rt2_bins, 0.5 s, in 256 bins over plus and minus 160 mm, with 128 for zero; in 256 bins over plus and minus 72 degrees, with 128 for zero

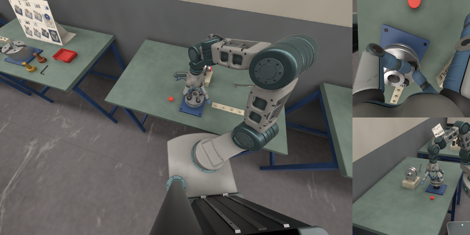R 433 26 100, 0 0 -100, 67 -75 0, 10, tips 0 -13 128, 124 0 138, 0 16 131, -124 0 138. Base. Camera 1 158 684, 42 -4 -91, -9 -100 0

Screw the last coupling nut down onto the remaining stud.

0 128 128 121 127 128 64 245 128 128 128 128 128 128 128 127 126 128 128 128 128 128 128
